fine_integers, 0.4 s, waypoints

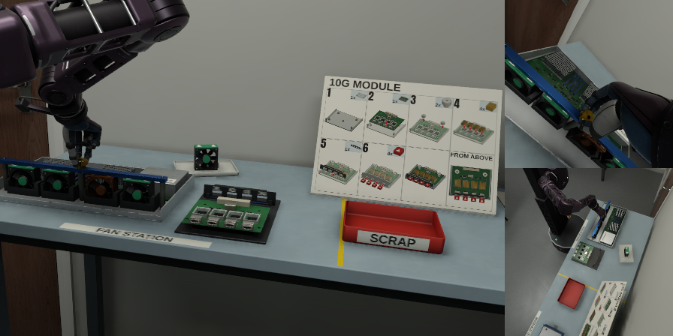R 479 -103 95, -1 0 -100, 100 6 -1, 17, tips 13 25 104, 20 52 104, 4 57 105, -8 36 47, -18 35 42. Base. Camera -511 -631 447, 94 15 -31, 17 -98 5
47907,-10328,9536,-21498,-22863,79,1674,1332,2541,10384,2030,5248,10437,405,5702,10529,-837,3620,4692,-1826,3530,4235,0,0,0

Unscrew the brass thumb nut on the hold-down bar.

47897,-10629,9510,-12215,-28937,2,245,1194,5234,9177,1742,4215,10035,455,4038,9822,-851,3556,4676,-1795,3531,4227,4,-6,3
